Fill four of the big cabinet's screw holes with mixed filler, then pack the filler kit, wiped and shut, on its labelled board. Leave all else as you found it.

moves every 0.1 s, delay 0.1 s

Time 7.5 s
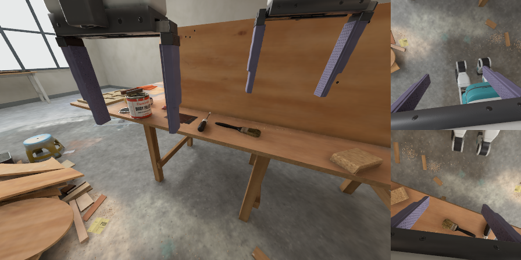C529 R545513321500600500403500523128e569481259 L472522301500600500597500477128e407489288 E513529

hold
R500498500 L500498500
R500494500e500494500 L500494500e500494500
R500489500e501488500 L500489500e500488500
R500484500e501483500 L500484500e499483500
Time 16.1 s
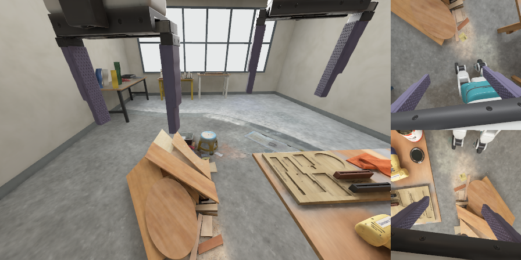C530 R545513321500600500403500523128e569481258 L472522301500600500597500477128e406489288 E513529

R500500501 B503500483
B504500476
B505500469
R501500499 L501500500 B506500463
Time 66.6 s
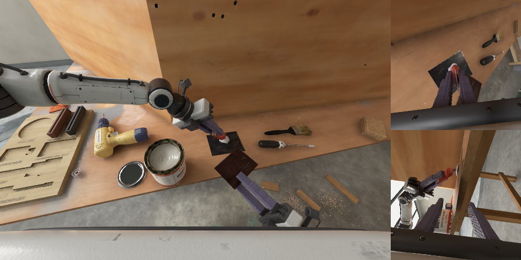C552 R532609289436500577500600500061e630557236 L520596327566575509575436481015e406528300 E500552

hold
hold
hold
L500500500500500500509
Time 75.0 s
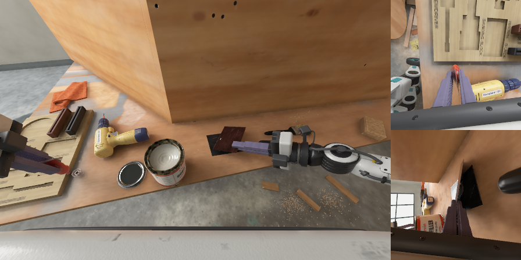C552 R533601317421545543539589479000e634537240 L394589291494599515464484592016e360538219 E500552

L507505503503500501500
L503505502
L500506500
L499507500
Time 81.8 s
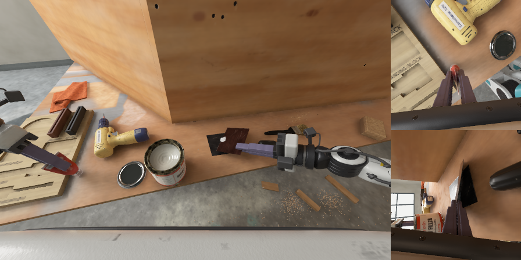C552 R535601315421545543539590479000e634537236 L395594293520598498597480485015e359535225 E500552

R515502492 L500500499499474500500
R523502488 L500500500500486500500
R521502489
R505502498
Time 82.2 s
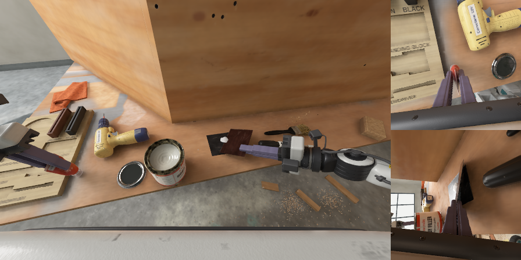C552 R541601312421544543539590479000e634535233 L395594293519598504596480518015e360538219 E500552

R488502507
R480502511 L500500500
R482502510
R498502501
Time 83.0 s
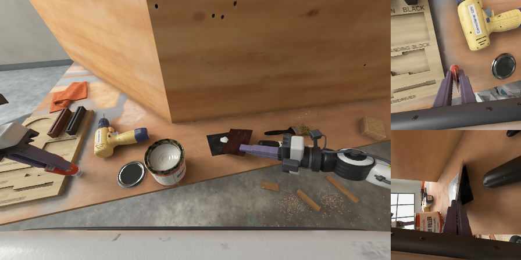C552 R541601313421544543539590479000e634535233 L395594293520598504596480517015e360538219 E500552

R488502506
R480502511
R480502511
R489502506
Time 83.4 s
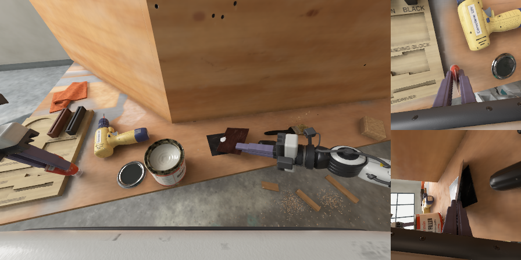C552 R535601315421544543539590479000e634537236 L395594293519598504596480517015e360538219 E500552

R497502501
hold
R501502500
hold
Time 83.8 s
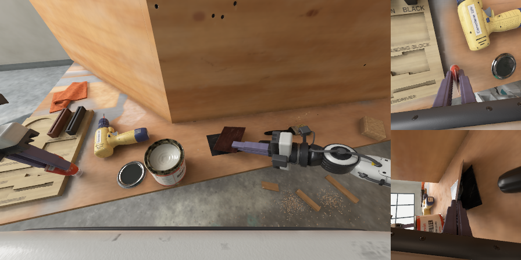C552 R533601316421544543539590479000e633539238 L395594293519598504596480517015e360538219 E500552

hold
Re500504497
hold
Re500506495
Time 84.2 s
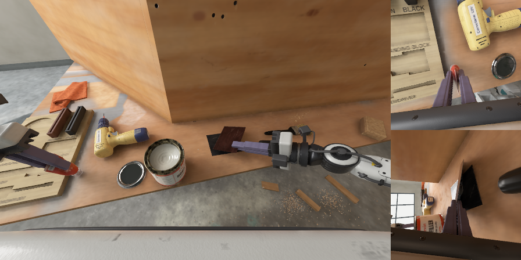C552 R533601317421544543539590479000e634540238 L395593293519598504596480517015e360537219 E500552

hold
Re500507494
hold
Re499507495
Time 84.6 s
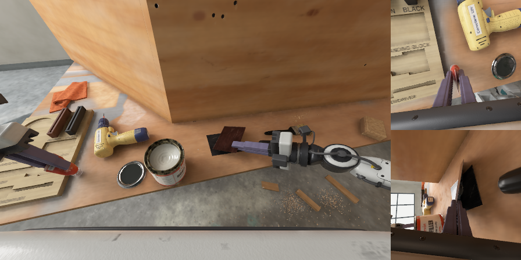C552 R533601317421544543539590479000e633543236 L395593293520598504596480517015e360538219 E500552

Re499508494
Re498510494
R501501499e498511493
Re498512492
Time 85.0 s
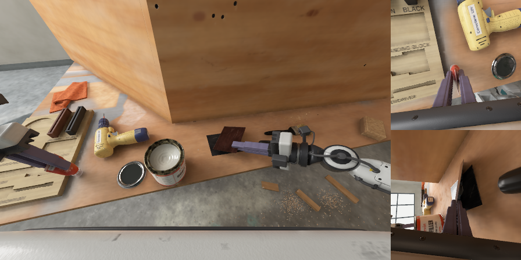C552 R533601317421544543539590479000e633547233 L395594293519598504596480517015e360538219 E500552

Re496515492
Re495518491
Re493522489
Re490526488
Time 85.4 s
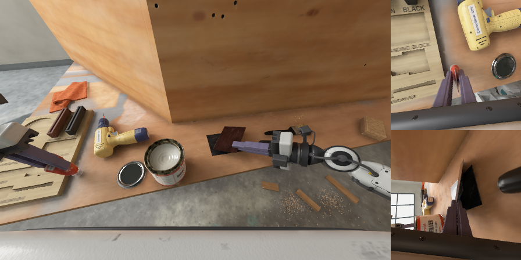C552 R533601316421544543539590479000e631554229 L395593293520598504596480517015e360538219 E500552

Re487529487
Re484532487
Re479535488
Re476536489
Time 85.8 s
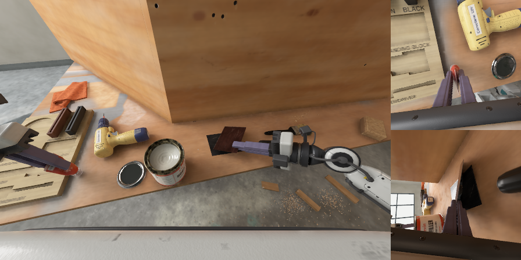C552 R534601316421545543539590479000e625567223 L395593293520598504596480517015e360538219 E500552

Re472536491
Re468536493
Re465534495
Re463532498
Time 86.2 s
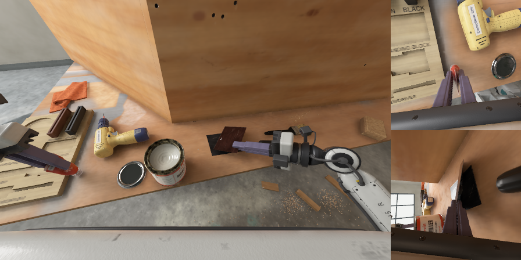C552 R534601316422545543539590479000e613584218 L395593293519598504596480517015e360538219 E500552

Re468525501
hold
hold
R500501499
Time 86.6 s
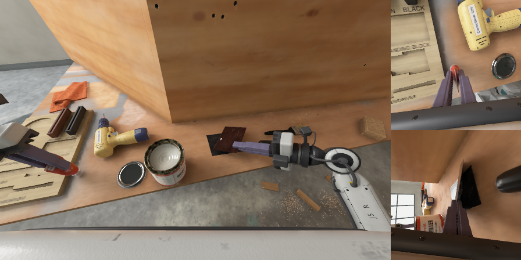C552 R534601316422544543539590479000e601594217 L395594293519598504596480517015e360538219 E500552

R508501495 L500502500
R516501490 L500505500e501504501
R520501488 L500505500
R517501490 L500504501500502500500
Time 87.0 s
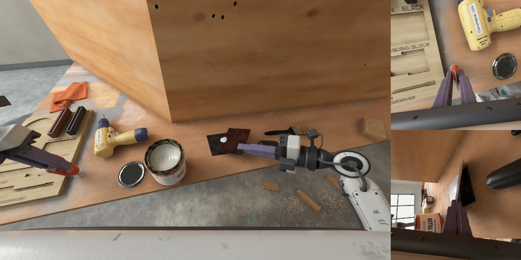C552 R539601314421544544539590479000e601593214 L395595293520598504596480517015e360539219 E500552

R502501498 L500503500500510500500
R485501507 L500502501500519500500
R477501511e497509520 L500502501499531500500
R479501510e496508518 L501502501499541500500
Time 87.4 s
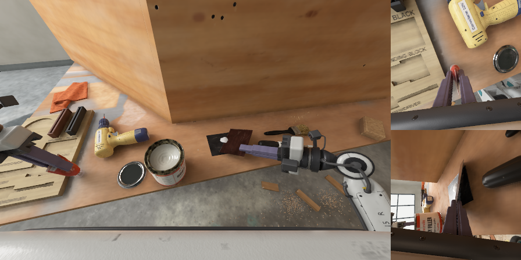C552 R538601314422544544539590479000e602592213 L395596293520598499598480497015e360538221 E500552

R494501501 L501502501500544500500
R511501492 L501502501500545500500
R519501488 L501502500500545500500
R517501490 L501502500501545501500
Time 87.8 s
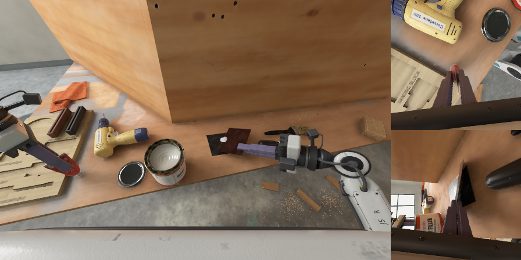C552 R539601314421544544539590479000e601592214 L395595294516598487574479436015e359532231 E500552

R501501498 L501502500501545500500
R485501507 L501502500500545500500
R477501511 L501502501500545500500
R478501510 L501502501500544500500
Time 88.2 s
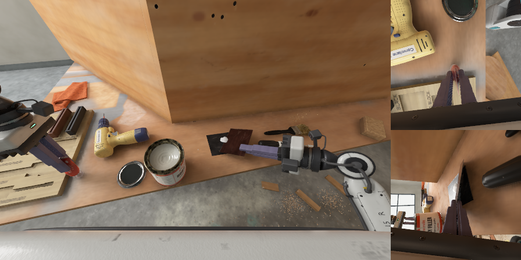C552 R538601314422544544539590479000e602592213 L396595294504598480517480404015e360528239 E500552

R494501501 L501502500500536500500
R511501493 L501502500500526500500e502494504
R519501489 L501502500500514500500
R518501489 L500502500
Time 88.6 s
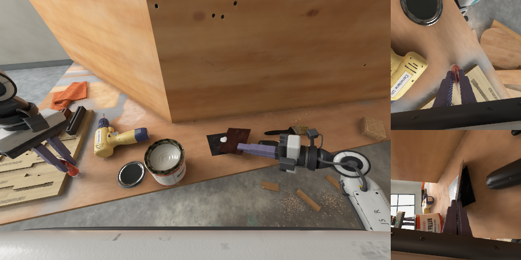C552 R539601314421544544539590479000e602592214 L396595294494598481471480406015e361525244 E500552

R502501498
R485501507
R477501511
R478501510
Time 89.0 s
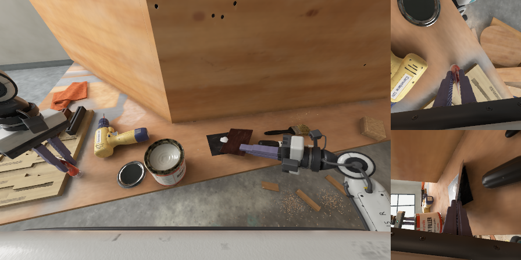C552 R537601315422544543539590479000e602592214 L396595294493598481470480407015e361525244 E500552

R494501502
R511501492
R519501488
R517501489
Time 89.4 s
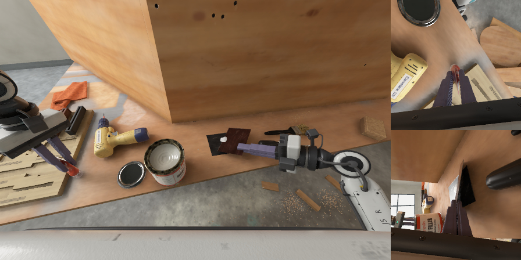C552 R540601313421544544539590479000e603591212 L396595294494598481470480407015e361525244 E500552

R502501498
R485501507
R477501512
R478501511
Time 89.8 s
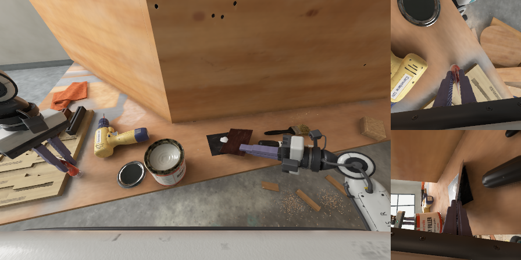C552 R538601314422544543539590479000e603591212 L396595294493598481470480407015e361525244 E500552

R488501505
R500501498
R509501493e502498493
R515501490
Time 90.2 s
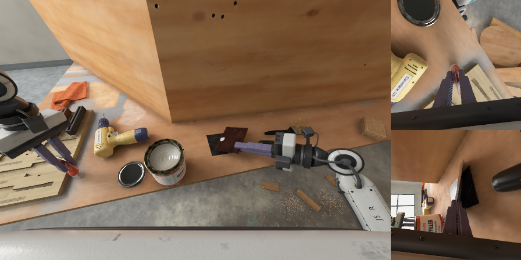C552 R536601315422544544539590479000e603592216 L396595294494598481470480407015e361525244 E500552

R517501489
R517499490
R513491492
R507483495
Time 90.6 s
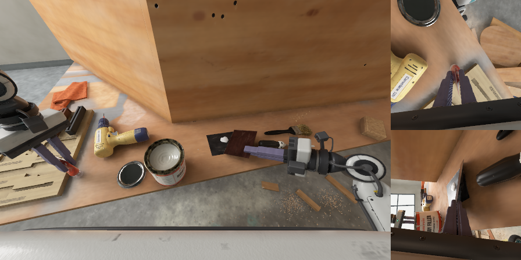C552 R544600311422545543539590478000e604590210 L396595294493598481470480407015e361525244 E500552

R503483497
R502488498
hold
R499498500
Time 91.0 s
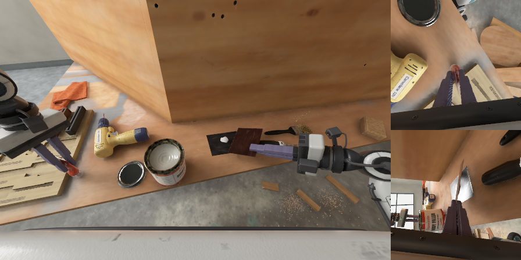C552 R546594310422545543540589478000e607587210 L396595294493598481470480407015e361525244 E500552

hold
hold
E500498
E500481
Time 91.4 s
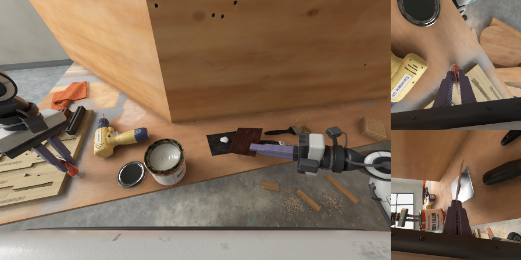C552 R546594310422545543540589479000e607587210 L396595294493598481470480407015e361525244 E500552

E500455
E500431
E500426
E500444
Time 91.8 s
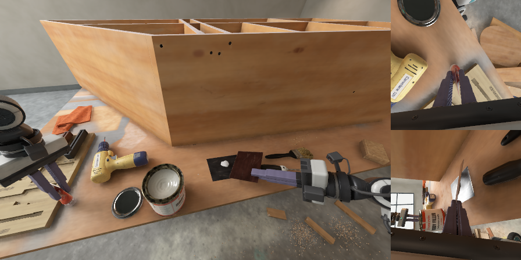C540 R546598306422545542540589479000e607591207 L396599291493598481470480407015e361529240 E500540

hold
hold
hold
hold
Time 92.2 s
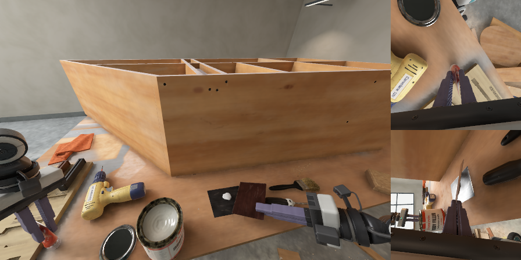C532 R546601304422545542540589479000e607594205 L396602289493598481470480407015e361532238 E500532

hold
hold
R497493505504499499500 L500501500500500500540
R492484510509498498500 L500500500500500500540
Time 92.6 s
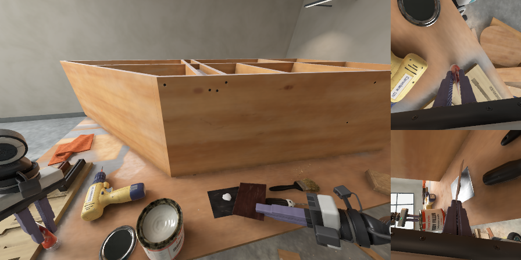C532 R545601305422545543540589479000e607594205 L396602289493598481470480407015e361532238 E500532

R485473516516496496500 L500499500500500500540
R480464521522495495500 L500496499500500500540
R477460524524494494500 L500480500500500500540
R476458524525494494500e497505537 L499464501501501500532
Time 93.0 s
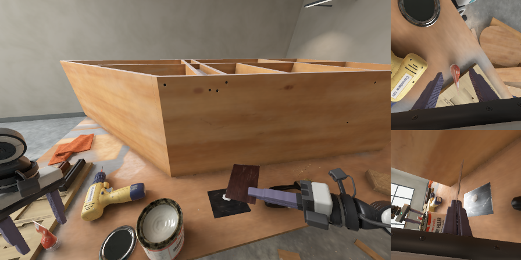C532 R538588313421538549547588507000e608596213 L396600288493598480470479407074e361532238 E500532

R476457523526494494500e494505538 L495462507502502501500
R475457521526493495500e493502538 L488469515503503502500
R474458517525493495500e492500537 L479483528505505505500
R473458513525494495500e491500536 L471497538507508507500
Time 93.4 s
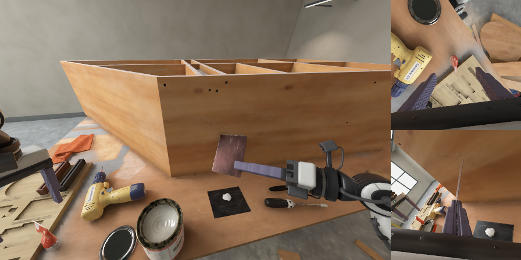C532 R527569323419526553552573544000e606597230 L392585294490598486467483407096e361529239 E500532

R470458507525494494500e489499535 L467504543508509508500
R468457502526494494500 L465506545510509509500
R467457498526494495500 L465507546510510509500
R467458496525494495500 L465507546510510509500
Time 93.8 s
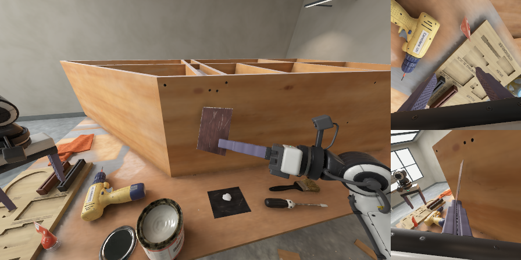C532 R513550325416513553553544573000e602596247 L378587313478597500456490411096e363527244 E500532

R467459497524494495500 L465506547511510509500
R468461498523494495500 L466506547511510509500
R470466503519495496500 L466506547511510509500
R473473511514496497500 L466506547511510509500e504499511
